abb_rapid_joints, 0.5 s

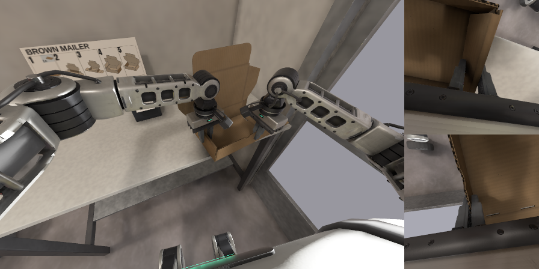R joints 41 56 -39 114 -112 104 -64, 403 -283 900, 4 1 -100, 96 29 4, 3. L joints 87 -4 -97 71 90 -81 92, 436 -98 895, 1 -3 -100, -28 96 -3, 22. Torso joints 405. Base. Head -12 48. Camera 117 -17 1276, 66 -14 -74, -21 -98 0
T_ROB_R: MoveAbsJ [41.2,56.0,-39.0,113.5,-111.5,104.0,-64.3], vmax, fine, tool0;
T_ROB_R: g_MoveTo 2.6;
T_ROB_L: MoveAbsJ [87.1,-4.4,-97.1,70.9,89.6,-80.9,91.8], vmax, fine, tool0;
T_ROB_L: g_MoveTo 21.6;
Set_torso [404.5];
Set_base [0.0,0.0,0.0];
Set_head [-12.0,47.9];

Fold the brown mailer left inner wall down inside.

T_ROB_R: MoveAbsJ [41.6,55.7,-39.2,113.2,-111.6,104.6,-64.4], vmax, fine, tool0;
T_ROB_R: g_MoveTo 0.4;
T_ROB_L: MoveAbsJ [87.3,-4.5,-97.5,71.2,89.7,-82.1,92.2], vmax, fine, tool0;
T_ROB_L: g_MoveTo 12.2;
Set_base [0.0,0.1,0.0];
